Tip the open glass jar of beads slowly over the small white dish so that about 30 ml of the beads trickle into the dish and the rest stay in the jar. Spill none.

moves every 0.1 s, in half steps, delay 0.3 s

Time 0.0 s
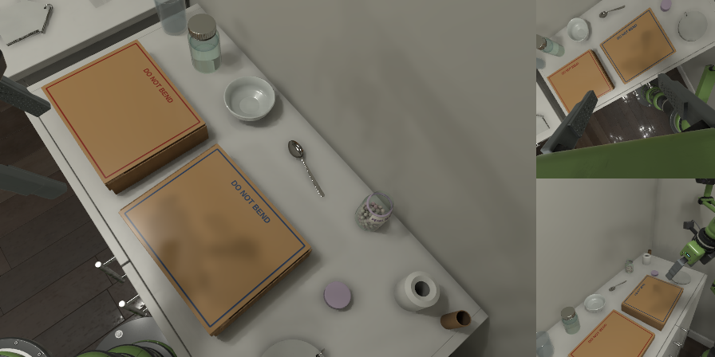C565 R441600310538591513536498407104

hold
R506500500499502498500
R515502502499504496500
R530506504500508492500
R547508505500512485500
R564508504498516480500
R580510504499520475500
R593510504500522471500
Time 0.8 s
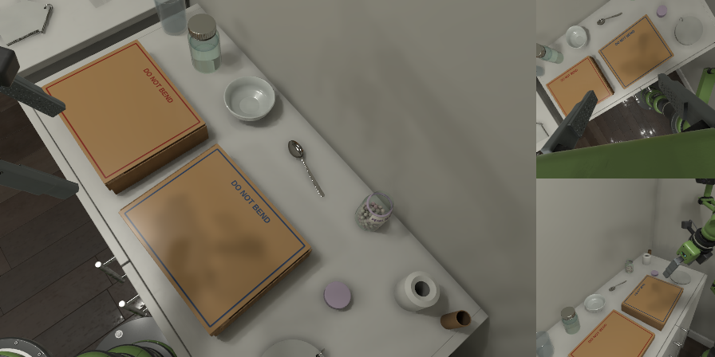C565 R446601311543590511532496405104

R599510504499522469500
R603512503499518469500
R606512500499516467500
R609512502501514466500
R607516502501510466500
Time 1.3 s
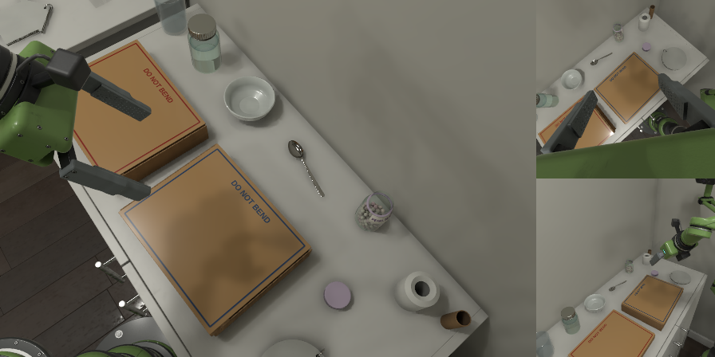C565 R470604312565576500512490401104

R607522504499506469500
R606526505500504471500
R602534506501500475500
R595546506500494479500
R589556505500490485500
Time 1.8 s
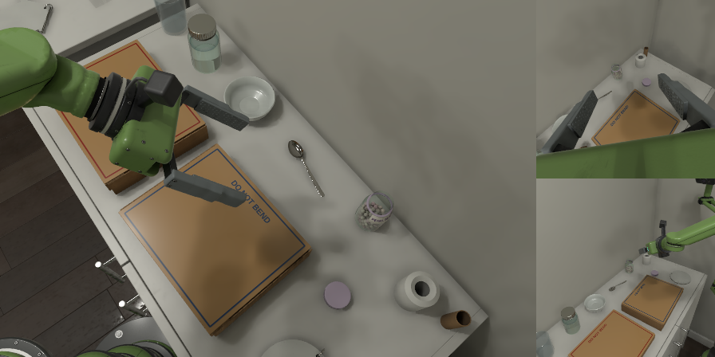C565 R499609312583555492498487401104

R581566506502490491500
R572574504503488495500
R565582502504486501500
R556590500504486505500
R550596500505486509500
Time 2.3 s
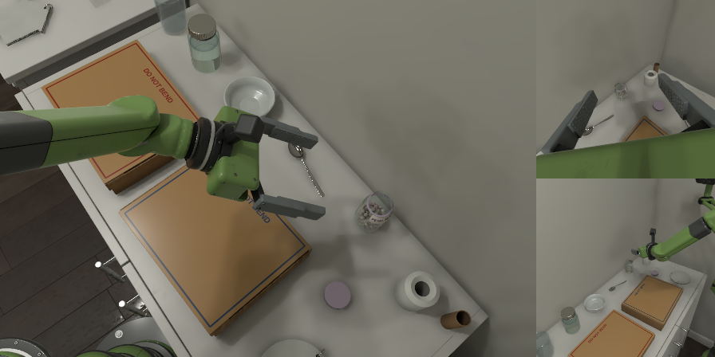C565 R523623313590543497502488401104

R543600498506486513500
R537600498506488515500
R532592501506488515500
R526578505506490515500
R521556506505492511500
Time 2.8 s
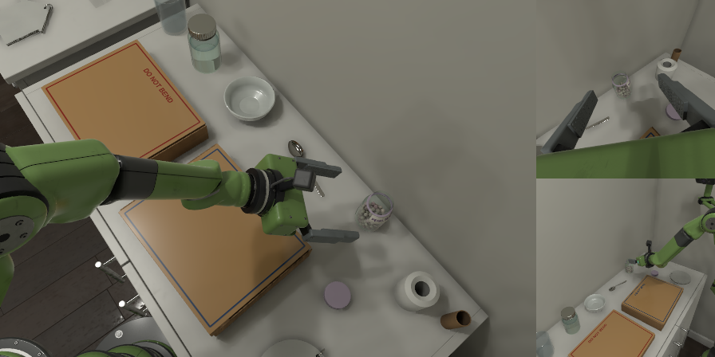C565 R537649312587549510515493401104

R515532510504494505500
R509514508
hold
hold
hold
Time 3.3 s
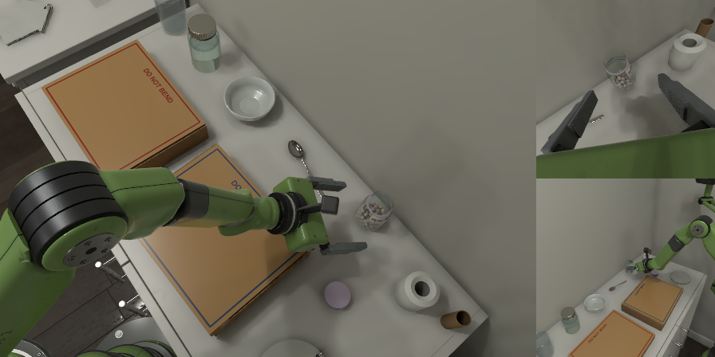C565 R543665314581556519523499403104

hold
R506504505502500499496
R511508509502500499491
R523516514
R532524518500500500483
R543532519
R549536517500500500489
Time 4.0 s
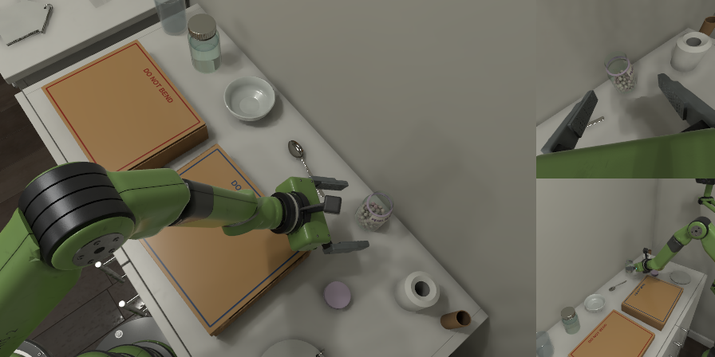C565 R545666315581556519523500403101

R546532514
R537526512500500500497
R527518507
R516512504
hold
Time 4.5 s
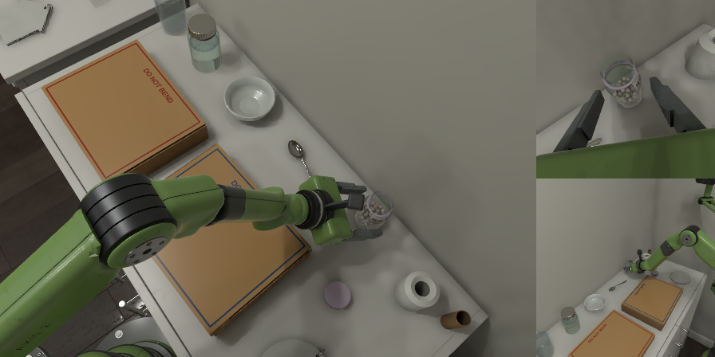C565 R556674319581556519523500403077

R502502501
R500500500500500500473
R500500500
hold
hold
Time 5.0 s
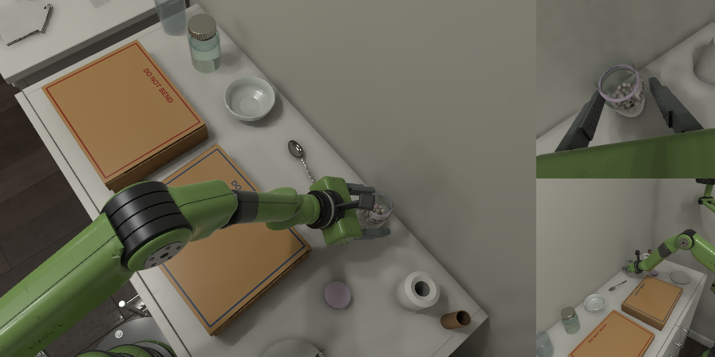C565 R560677321581556519523500403074

hold
hold
R500498500500500500490
hold
hold
